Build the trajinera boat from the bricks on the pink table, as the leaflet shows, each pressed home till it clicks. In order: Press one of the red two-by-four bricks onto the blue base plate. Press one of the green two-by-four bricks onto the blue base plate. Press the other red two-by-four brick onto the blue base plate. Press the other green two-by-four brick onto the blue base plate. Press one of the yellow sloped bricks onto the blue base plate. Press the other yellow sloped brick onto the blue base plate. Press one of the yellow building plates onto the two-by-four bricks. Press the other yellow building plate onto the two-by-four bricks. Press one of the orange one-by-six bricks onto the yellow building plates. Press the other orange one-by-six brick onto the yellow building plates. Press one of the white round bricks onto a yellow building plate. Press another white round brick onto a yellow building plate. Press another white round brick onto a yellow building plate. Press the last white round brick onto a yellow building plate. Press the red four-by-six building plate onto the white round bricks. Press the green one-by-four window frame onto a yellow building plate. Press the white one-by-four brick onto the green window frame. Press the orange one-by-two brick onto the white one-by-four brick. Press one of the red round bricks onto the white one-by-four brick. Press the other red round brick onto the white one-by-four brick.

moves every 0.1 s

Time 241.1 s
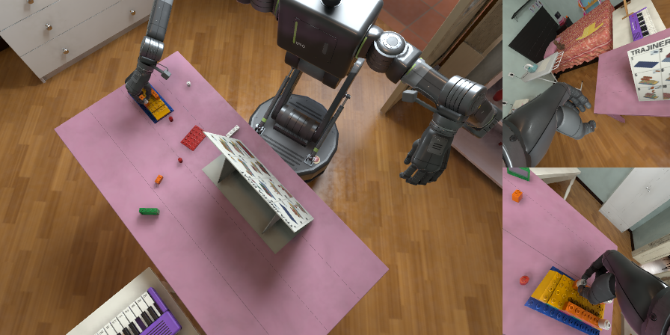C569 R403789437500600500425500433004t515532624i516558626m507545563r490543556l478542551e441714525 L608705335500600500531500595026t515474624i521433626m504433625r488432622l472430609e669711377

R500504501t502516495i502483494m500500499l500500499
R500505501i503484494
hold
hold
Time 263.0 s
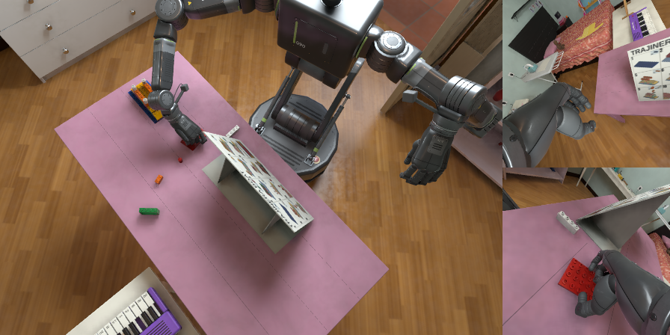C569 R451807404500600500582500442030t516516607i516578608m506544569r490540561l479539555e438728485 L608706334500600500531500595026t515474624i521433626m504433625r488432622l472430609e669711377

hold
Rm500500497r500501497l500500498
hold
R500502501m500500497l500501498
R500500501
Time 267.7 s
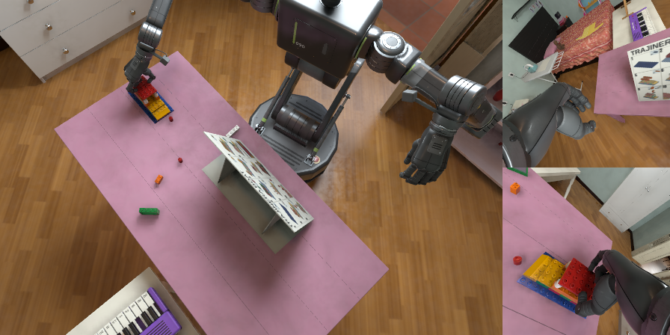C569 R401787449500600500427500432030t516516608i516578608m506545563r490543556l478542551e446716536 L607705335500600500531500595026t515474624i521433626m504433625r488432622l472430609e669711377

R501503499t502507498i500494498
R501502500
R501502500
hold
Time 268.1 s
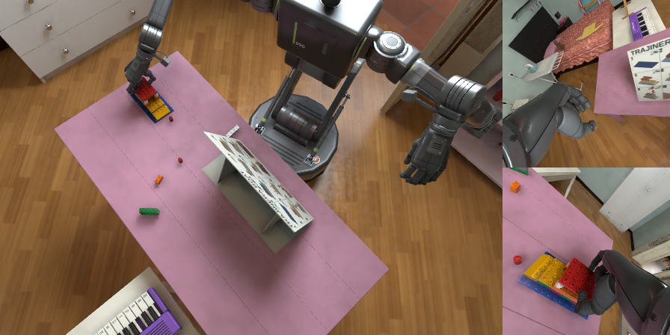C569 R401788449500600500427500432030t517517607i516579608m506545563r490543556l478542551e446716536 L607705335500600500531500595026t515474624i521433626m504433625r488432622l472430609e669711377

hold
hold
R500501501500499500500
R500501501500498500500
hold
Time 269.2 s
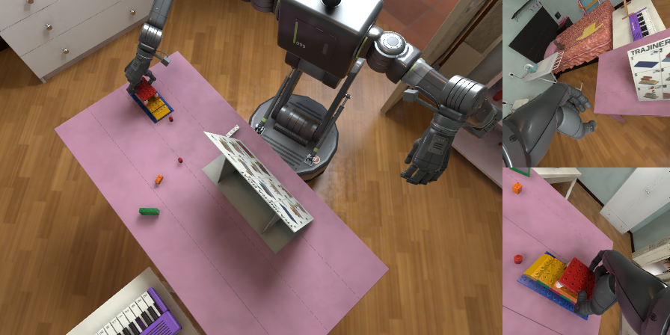C569 R401788449499600499428498431030t518517607i516579607m506545563r490543556l478542551e446716536 L608705335499600500532500595026t515474624i521433626m504433625r488432622l472430609e669711377

R499514502
R499514501502500498500
R499514501504500497500
hold
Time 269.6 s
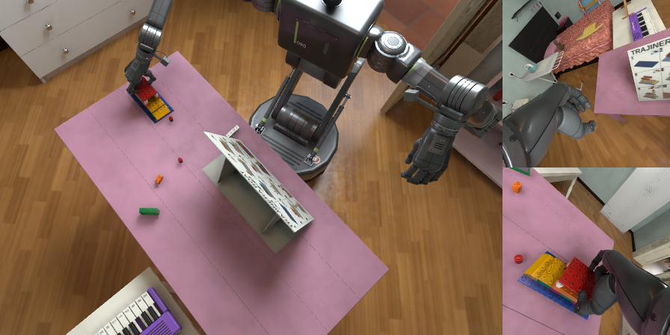C569 R401788449501600500427501431030t517517606i516579607m506545563r490543556l478542551e445716535 L608706335499600500532500595026t515474624i521433626m504433625r488432622l472430609e669711376

R499513502
R500508502500499500500
R501504501499499501500
R501504501499500501500
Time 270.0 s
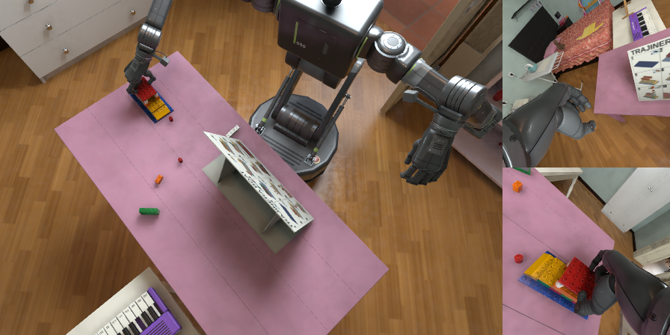C569 R401788449501600500428500431030t518517607i516579607m506545563r490543556l478542551e446716535 L608706335500600500531500595026t515474624i521433626m504433625r488432622l472430609e668711376

R501504501499500501500
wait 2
R500504500
R500503500
R500501500
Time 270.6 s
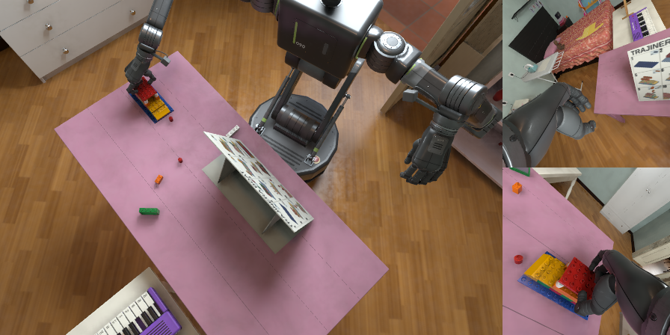C569 R401788449500600499428499431030t517517607i516579607m506545563r490543556l478542551e446716536 L608705335500600500531500595026t515474624i521433626m504433625r488432622l472430609e669711377

hold
R500500501
hold
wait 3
R500501500500499500500
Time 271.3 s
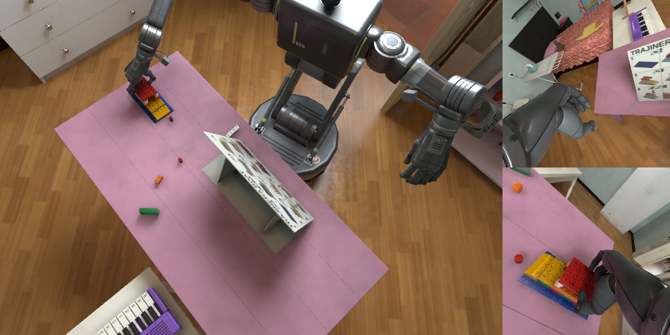C569 R401788449500600499428499431030t517517607i516579608m506545563r490543556l478542551e446716536 L608705335500600500531500595026t515474624i521433626m504433625r488432622l472430609e669711377

R500501501
R500501501500499500500
hold
hold
R499500499
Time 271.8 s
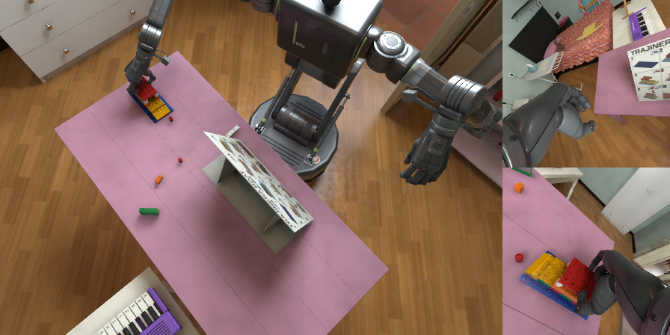C569 R401788449500600499429499430030t517517607i516579608m506545563r490543556l478542551e446716536 L607705335500600500531500595026t515474624i521433626m504433625r488432622l472430609e669711377

hold
R500500499
R501500499
R502500500
hold
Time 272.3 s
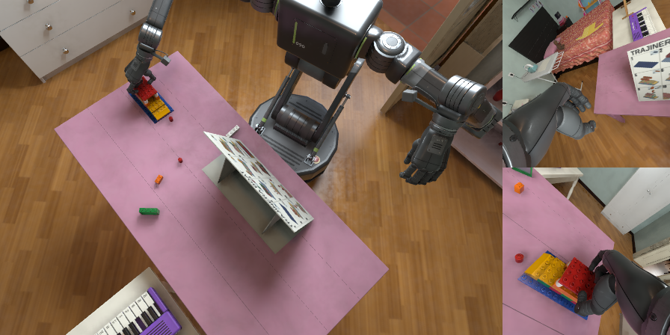C569 R401788449500600499429499430030t517517607i516579608m506545563r490543556l478542551e446716536 L607705335500600500531500595026t515474624i521433626m504433625r488432622l472430609e669711377

R501500501
R500500502
R499500502
R498500501
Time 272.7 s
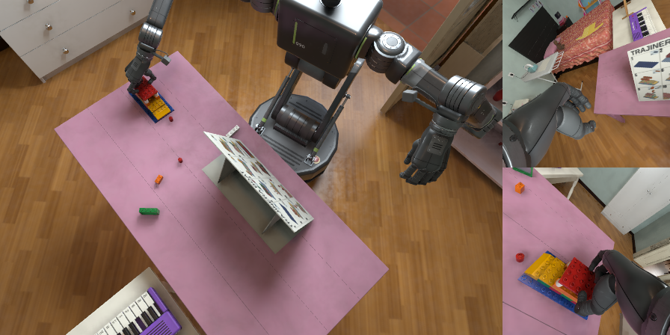C569 R402788449500600499429499430030t517517607i516579608m506545563r490543556l478542551e446716537 L608705335500600500531500595026t515474624i521433626m504433625r488432622l472430609e669711377

R498500499
hold
R499501498
R500501499
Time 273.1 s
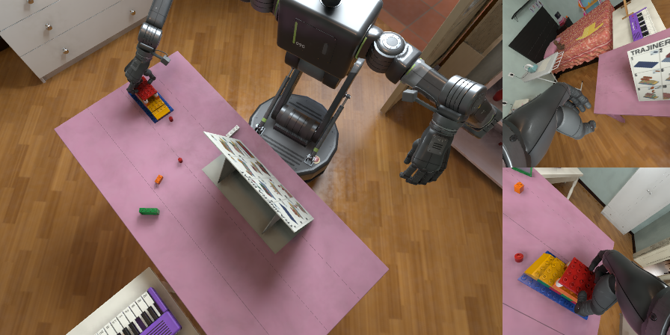C569 R401788449500600499429499430030t517517607i516579608m506545563r490543556l478542551e446716536 L608705335500600500531500595026t515474624i521433626m504433625r488432622l472430609e669711377

hold
R501503500
R501504500
R501508501
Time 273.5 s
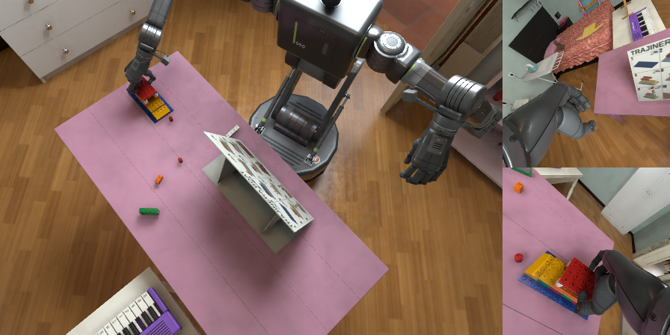C569 R401788449499600499429499430030t517517607i516579608m506545563r490543556l478542551e446716536 L608705335500600500531500595026t515474624i521433626m504433625r488432622l472430609e669711377

R500511501
R500512501
R500511501501500499500
R499511501502500498500
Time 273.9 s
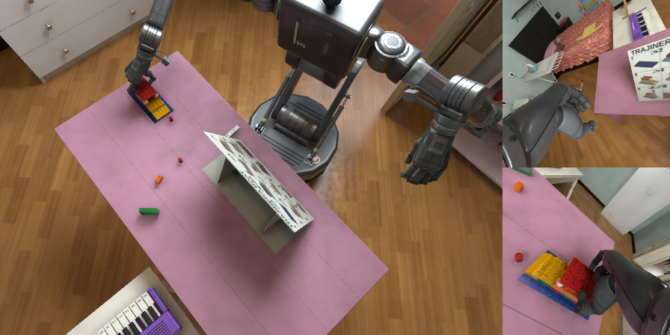C569 R401789449500600499429499430030t517517606i516579607m506545563r490543556l478542551e446716536 L608705335499600500531500595026t515474624i521433626m504433625r488432622l472430609e669711377

R499511501504500497500
hold
R500510501
R501505501500500500500
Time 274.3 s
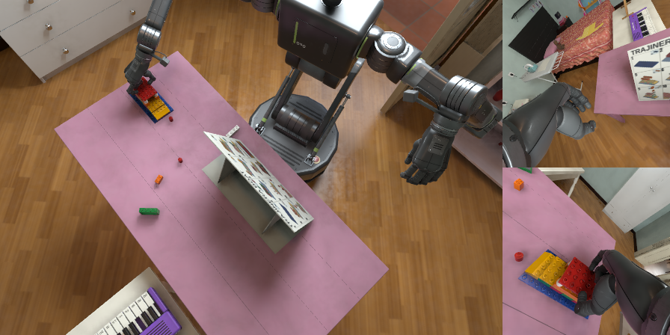C569 R401789449501600501428502430030t517517607i516579606m506545563r490543556l478542551e445716534 L608706335500600500531500595026t515474624i521433626m504433625r488432622l472430609e669711376

R501501501498500501500
R501500500
R501500500
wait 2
R501500500t500503499i501496499
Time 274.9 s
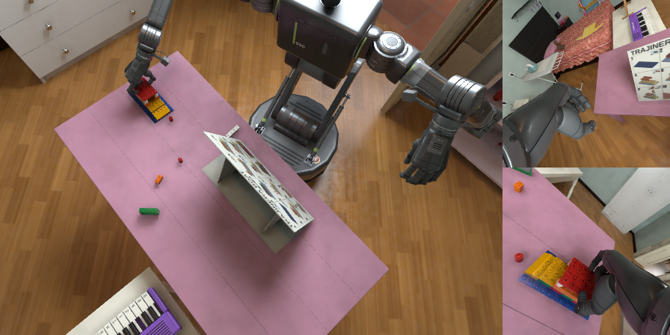C569 R401789449500600499428500430030t517517607i516579607m506545563r490543556l478542551e446716536 L607705335500600500531500595026t515474624i521433626m504433625r488432622l472430609e669711376

R501499500t500500499i500499500
R500499500500500501500t500499500i500501502
Rt499498500i499502503
Rt499497502i499503505
Rt499496503i499504505
